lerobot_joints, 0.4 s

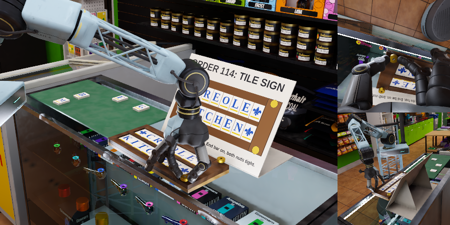R joints 47 56 55 88 -49 63 -132, 779 -177 50, -2 0 -100, -88 48 2, 18, tips 0 -22 175, 30 102 173, 0 19 177, -30 102 173. Torso joints 580. Camera 817 -1238 678, -7 92 -39, 100 8 1
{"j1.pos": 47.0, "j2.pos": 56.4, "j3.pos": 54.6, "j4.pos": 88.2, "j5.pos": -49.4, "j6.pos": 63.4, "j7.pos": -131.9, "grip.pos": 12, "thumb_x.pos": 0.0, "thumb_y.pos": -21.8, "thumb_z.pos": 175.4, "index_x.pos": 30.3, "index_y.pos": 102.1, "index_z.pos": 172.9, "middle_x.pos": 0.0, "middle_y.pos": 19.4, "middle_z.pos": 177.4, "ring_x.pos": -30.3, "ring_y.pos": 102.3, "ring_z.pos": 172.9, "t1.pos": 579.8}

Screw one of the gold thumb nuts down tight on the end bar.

{"j1.pos": 43.5, "j2.pos": 52.4, "j3.pos": 46.7, "j4.pos": 88.4, "j5.pos": -41.4, "j6.pos": 58.7, "j7.pos": -96.9, "grip.pos": 2, "thumb_x.pos": 0.0, "thumb_y.pos": -14.4, "thumb_z.pos": 173.2, "index_x.pos": 30.3, "index_y.pos": 95.5, "index_z.pos": 176.3, "middle_x.pos": 0.0, "middle_y.pos": 8.0, "middle_z.pos": 172.8, "ring_x.pos": -30.3, "ring_y.pos": 96.6, "ring_z.pos": 175.7, "t1.pos": 579.9}
